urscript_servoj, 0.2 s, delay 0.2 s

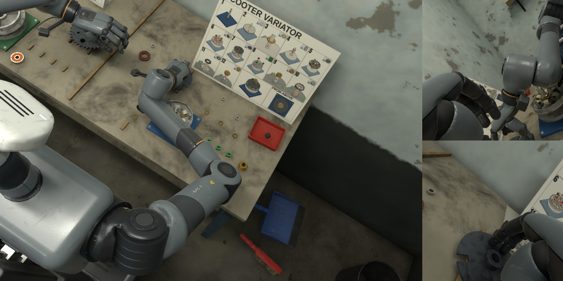R joints 54 27 -77 88 11 -68 87, 626 34 26, 17 0 -98, 98 2 17, 79, tips 17 -1 124, 28 94 125, 6 95 125, -13 40 66. L joints 23 82 -26 111 145 -45 -70, 519 190 186, 16 -51 -84, -25 81 -54, 31, tips 17 -23 123, 26 -70 124, 6 -71 125, -15 -71 121. Torso joints 664. Base. Camera 23 -277 1106, 41 7 -91, 52 -84 17
servoj([0.9387, 0.4713, -1.3391, 1.5397, 0.1898, -1.1873, 1.5118]) # right
rq_move(45) # right
set_thumb([0.017, -0.001, 0.124]) # right
set_index([0.028, 0.094, 0.125]) # right
set_middle([0.006, 0.095, 0.125]) # right
set_ring([-0.013, 0.040, 0.066]) # right
servoj([0.4062, 1.4339, -0.4473, 1.9333, 2.5310, -0.7933, -1.2252]) # left
rq_move(172) # left
set_thumb([0.017, -0.023, 0.123]) # left
set_index([0.026, -0.070, 0.124]) # left
set_middle([0.006, -0.071, 0.125]) # left
set_ring([-0.015, -0.071, 0.121]) # left
set_torso([0.664])
set_base([0.000, 0.000, 0.0000])

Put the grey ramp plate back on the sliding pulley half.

servoj([0.9368, 0.4660, -1.3402, 1.5290, 0.1869, -1.1812, 1.5122]) # right
rq_move(47) # right
servoj([0.4075, 1.4324, -0.4484, 1.9314, 2.5301, -0.7943, -1.2248]) # left
rq_move(173) # left
set_thumb([0.017, -0.023, 0.124]) # left
set_middle([0.006, -0.070, 0.125]) # left
